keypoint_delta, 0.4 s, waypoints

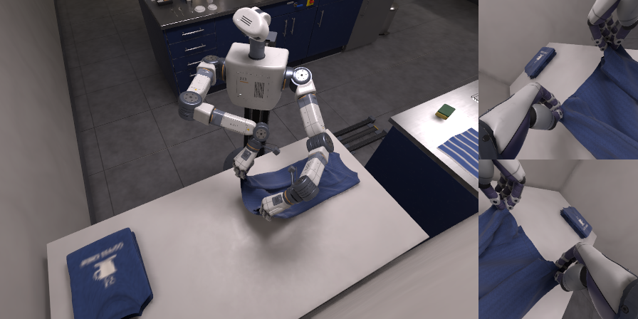R 24 999 636, -3 100 -3, -69 -5 -72, 0, tips 13 47 121, 20 58 126, 4 57 125, -13 50 122, -28 52 109. L 122 998 458, -5 100 0, 99 5 14, 0, tips 18 -51 120, 19 -58 126, 4 -51 123, -13 -50 122, -28 -52 109. Base. Camera 1183, 0 81 59, 100 0 0

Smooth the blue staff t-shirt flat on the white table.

R473534487506500506506501506t507528484i499476489m501490495r500500500 L475535483510499501510500501t502478486i501523490m500505497r500500500 B500500500
